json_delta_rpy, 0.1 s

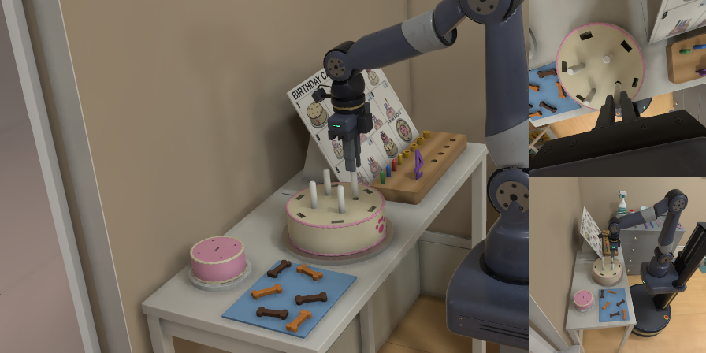R 423 -17 1006, -1 0 -100, 0 -100 0, 13. Base. Camera -323 1450 1740, 50 -76 -41, -85 -51 -11

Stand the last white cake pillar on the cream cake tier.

{"arm": {"grip": 0.10}}
